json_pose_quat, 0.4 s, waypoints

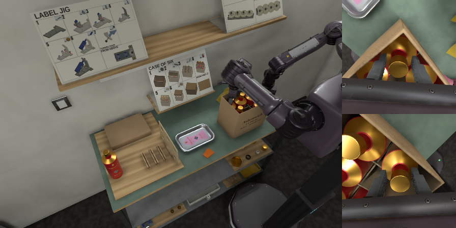R 447 -85 225, 0 0 -100, -71 -70 0, 46. L 535 91 226, -1 0 -100, 71 -71 0, 47. Base. Camera -182 837 1214, 61 -27 -75, -45 -89 -4
{"right": {"position": [0.447, -0.085, 0.225], "rotation": [0.001, -0.923, 0.386, -0.001], "gripper": 0.046}, "left": {"position": [0.535, 0.091, 0.226], "rotation": [0.000, -0.924, -0.382, 0.004], "gripper": 0.047}, "base": [0.000, 0.000, 0.000]}

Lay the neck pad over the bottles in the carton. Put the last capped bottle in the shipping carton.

{"right": {"position": [0.447, -0.086, 0.266], "rotation": [0.002, -0.924, 0.382, -0.001]}, "left": {"position": [0.534, 0.091, 0.267]}}
